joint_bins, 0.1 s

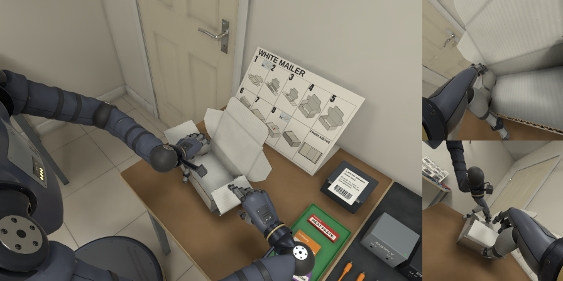R joints 26 26 -2 66 110 -97 -87, 514 -207 895, 2 75 -66, 2 66 75, 47, tips 15 4 125, 15 88 126, 6 43 74, -10 40 65, -21 39 59. L joints 46 7 -75 96 -3 -112 96, 508 2 851, 18 10 -98, -84 -50 -21, 96, tips 15 34 109, 21 -125 110, 4 -126 112, -12 -127 108, -30 -122 87. Torso joints 704. Base. Camera 245 -478 1569, 37 55 -75, 84 -55 1

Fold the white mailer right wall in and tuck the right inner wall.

128 126 127 124 126 129 123 97 128 130 128 128 126 128 128 128 128 128 128 129 128 128 128 128 128 128 128 128 128 128 255 128 128 128 128 128 128 128 128 128 128 128 128 128 128 128 128 128 128 128
